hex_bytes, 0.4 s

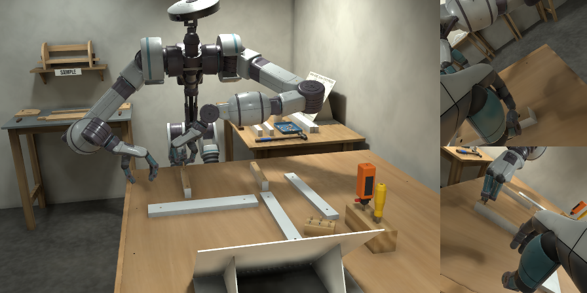R -327 622 1530, 14 99 2, 98 -14 16, 50, tips 22 22 153, 30 93 155, 6 93 154. L -178 639 1696, -1 100 -4, 96 2 28, 0, tips 25 -45 133, 27 -67 135, 9 -56 78. Base. Camera 1496, -1 31 95, 100 3 0

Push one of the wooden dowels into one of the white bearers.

8008008008008008009478008008008008008008008008008057FD832800800800FFF800800800800800800800800800800800800
